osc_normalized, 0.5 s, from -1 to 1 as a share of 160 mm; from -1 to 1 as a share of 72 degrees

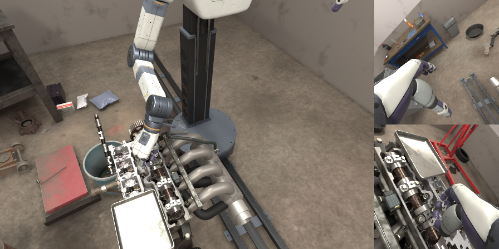R 429 -481 746, 0 1 -100, 49 -87 0, 0, tips 17 35 106, 19 55 108, 6 44 69, -10 40 62, -21 39 56. L 624 -12 1259, 0 0 -100, -100 0 0, 96, tips 15 12 123, 21 -106 124, 4 -106 125, -13 -107 122, -28 -104 102. Base. Camera 921 -562 1474, -61 29 -74, 44 90 -1

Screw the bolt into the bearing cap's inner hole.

[-0.005, 0.021, 0.004, -0.001, 0.002, -0.797, 1.00, 0.003, 0.028, -0.012, 0.006, -0.022, -0.011, 0.001, 0.001, -0.028, 0.000, 0.006, -0.019, -0.001, 0.006, -0.012, 0.000, 0.000, 0.000, 0.000, 0.000, 0.000, -1.00, 0.000, 0.000, 0.000, 0.000, 0.000, 0.000, 0.000, 0.000, 0.000, 0.000, 0.000, 0.000, 0.000, 0.000, 0.000, 0.000, 0.000, 0.000]
